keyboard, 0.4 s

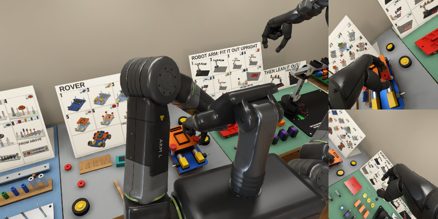R 387 348 768, 0 100 0, -67 0 74, 17, tips 15 24 124, 15 69 126, 7 44 74, -10 40 66, -21 40 59. L 128 654 612, 0 100 0, 45 0 -89, 38, tips 15 -20 125, 23 -74 126, 6 -73 125, -10 -40 66, -21 -39 60. Base. Camera 758, 0 64 77, 100 0 0

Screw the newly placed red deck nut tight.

L> q2
